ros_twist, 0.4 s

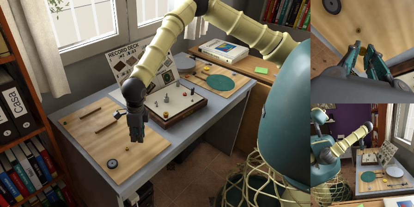R 667 200 72, 0 0 -100, 20 -98 1, 20. Base. Camera 383 780 734, 26 -75 -61, -95 -33 -1

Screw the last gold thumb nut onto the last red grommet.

twist: {linear: {x: -0.057, y: -0.200, z: 0.047}, angular: {x: 0.01, y: 0.01, z: 0.24}}
gripper: {position: 0.000}
cmd_vel: {linear: {x: 0.000, y: 0.000}, angular: {z: 0.000}}
